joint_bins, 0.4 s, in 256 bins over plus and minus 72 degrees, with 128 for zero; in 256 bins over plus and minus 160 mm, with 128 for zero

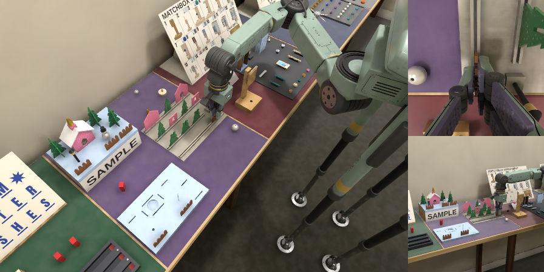R joints 50 100 -86 126 -79 87 -1, 598 96 40, 0 0 -100, 98 -21 0, 3. Torso joints 613. Base. Camera 350 707 827, 25 -52 -82, -90 -44 0

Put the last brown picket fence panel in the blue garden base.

128 131 134 126 134 131 128 0 128 128 128 128
